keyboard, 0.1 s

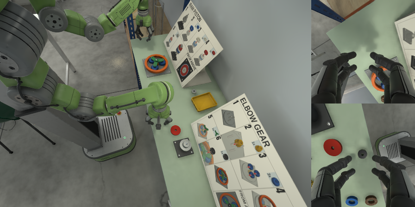R 19 674 267, 0 100 1, -100 0 2, 48, tips 19 -34 147, 18 30 147, -18 30 147, -18 -29 147. L -65 630 827, 0 100 -1, 96 0 -28, 32, tips 18 24 147, 18 -24 147, -18 -24 147, -18 23 147. Base. Camera 727, 1 88 47, 100 -1 0

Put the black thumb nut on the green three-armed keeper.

R> x12 thumb 0 2 0
